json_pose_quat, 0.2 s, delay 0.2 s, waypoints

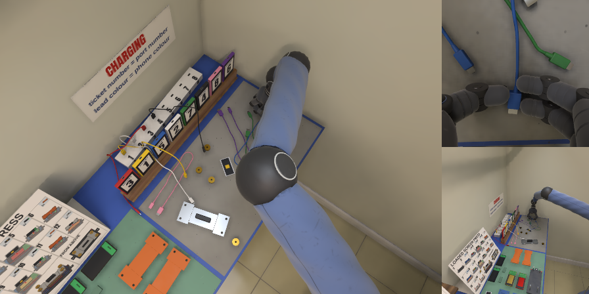R 136 -1106 824, 0 0 -100, 61 -80 0, 10, tips 0 -19 159, 15 10 160, -15 17 160. Base. Camera 427 -610 1880, -8 -35 -94, -98 19 1
{"arm": {"position": [0.136, -1.106, 0.824], "rotation": [0.000, 0.948, 0.320, -0.002], "gripper": 0.010, "thumb": [0.000, -0.019, 0.159], "index": [0.015, 0.010, 0.160], "middle": [-0.015, 0.017, 0.160]}, "base": [0.000, 0.000, 0.000]}

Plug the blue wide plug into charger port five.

{"arm": {"position": [0.135, -1.106, 0.824], "gripper": 0.007, "index": [0.015, 0.003, 0.160], "middle": [-0.015, 0.018, 0.160]}, "base": [0.000, 0.000, -0.001]}
